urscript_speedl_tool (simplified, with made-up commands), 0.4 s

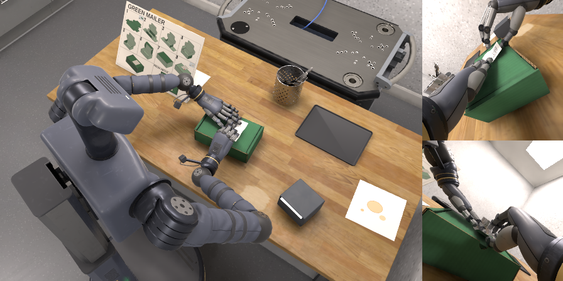R 67 1216 835, 45 52 72, 23 -85 47, 18, tips 15 29 124, 21 62 126, 4 62 125, -13 62 122, -28 64 109. L 27 1284 939, 25 96 -12, -84 28 46, 30, tips 55 -104 74, 27 -144 96, 5 -155 100, -18 -145 97, -40 -123 86. Base. Camera 2063, 0 83 55, 100 0 0

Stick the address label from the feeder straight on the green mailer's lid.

right: speedl(in_tool([-0.005, -0.001, 0.001, 0.39, 0.04, 0.10]), a=5)
right: rq_move(208)
right: set_thumb([0.001, 0.005, 0.000])
right: set_index([0.000, 0.000, 0.000])
right: set_middle([0.000, 0.000, 0.000])
right: set_ring([0.000, 0.000, 0.000])
right: set_little([0.000, 0.000, 0.000])
left: speedl(in_tool([0.000, 0.000, 0.000, 0.00, 0.00, 0.00]), a=5)
left: rq_move(216)
left: set_thumb([0.000, 0.000, 0.000])
left: set_index([0.000, 0.000, 0.000])
left: set_middle([0.000, 0.005, 0.003])
left: set_ring([0.000, 0.000, 0.000])
left: set_little([0.000, 0.000, 0.000])
set_base([0.000, 0.000, 0.000])
